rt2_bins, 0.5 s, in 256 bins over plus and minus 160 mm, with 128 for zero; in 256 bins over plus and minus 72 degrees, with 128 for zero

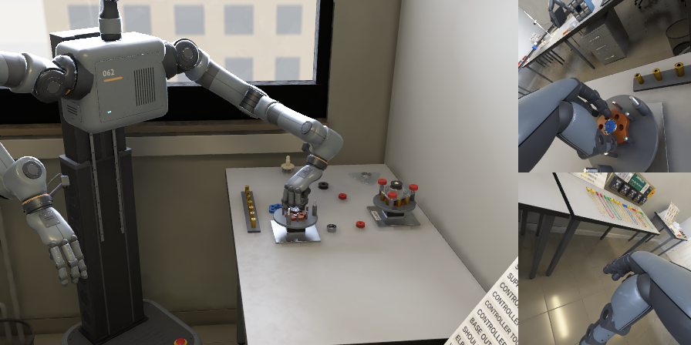R 443 -405 158, 0 0 -100, 100 0 0, 96, tips 17 -13 122, 29 106 123, 6 107 125, -18 107 121. L 523 298 85, 2 0 -100, 9 100 0, 15, tips 16 -25 124, 26 -70 125, 6 -44 71, -13 -41 63. Base. Camera 1541 -895 883, -64 65 -40, 71 71 1

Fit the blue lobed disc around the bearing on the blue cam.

0 128 128 128 128 128 128 0 128 128 128 128 128 128 128 128 128 128 128 128 109 138 170 128 128 136 150 128 143 128 129 114 128 128 128 130 128 129 131 128 128 128
